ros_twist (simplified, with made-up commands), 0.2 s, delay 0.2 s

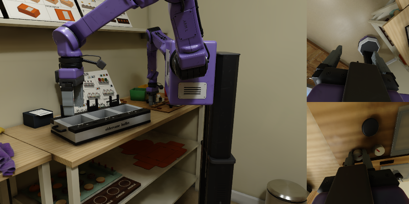R 184 -691 26, 0 1 -100, -58 -81 -1, 28. L 441 339 270, 0 0 -100, 0 -100 0, 94. Base. Camera 209 1099 472, -2 -97 -24, -100 2 1

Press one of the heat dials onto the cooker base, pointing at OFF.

right_twist: {linear: {x: 0.136, y: 0.139, z: 0.187}, angular: {x: -0.01, y: -0.01, z: 0.32}}
right_gripper: {position: 0.000}
left_twist: {linear: {x: 0.000, y: 0.000, z: 0.000}, angular: {x: 0.00, y: 0.00, z: 0.00}}
left_gripper: {position: 0.094}
cmd_vel: {linear: {x: 0.000, y: 0.000}, angular: {z: 0.00}}
